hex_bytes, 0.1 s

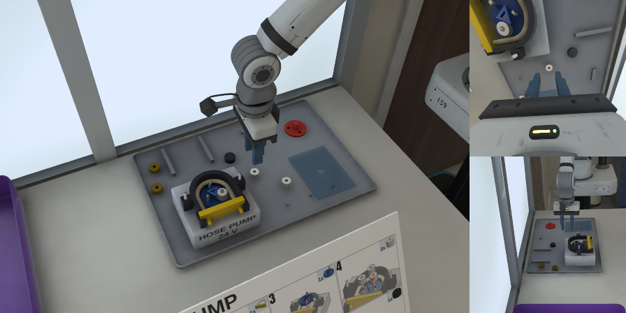R 29 706 632, 0 100 0, -35 1 94, 30. Camera 794, -1 75 66, 100 1 0

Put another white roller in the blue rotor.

7F88078817F47FC794BA0
